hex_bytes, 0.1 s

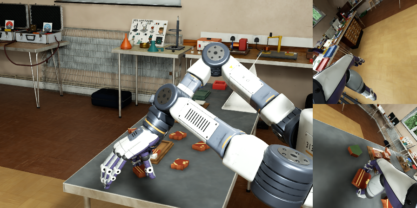R -41 666 1305, 7 100 5, -50 0 86, 59, tips 15 9 125, 24 83 125, 6 83 125, -10 40 66, -22 39 59. L -60 470 871, 0 100 0, 96 0 27, 96, tips 15 12 123, 21 -106 124, 4 -106 125, -13 -107 122, -28 -104 102. Base. Camera 688, 0 30 95, 100 -2 0

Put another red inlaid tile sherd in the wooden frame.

8008008008008008007568007EA8008007F1800800800800800800800800800800800800800800800800000800800800800800800800800800800800800800800800800800800
